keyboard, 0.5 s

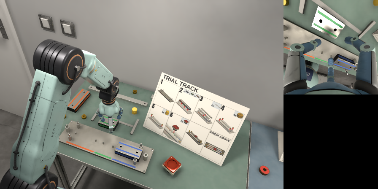R -96 926 713, 1 100 0, 94 -1 -35, 74, tips 0 -37 147, 42 25 147, -43 25 147. Base. Camera 1011, 4 71 70, 100 -6 0

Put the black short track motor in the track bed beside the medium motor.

> a27 f4 w48
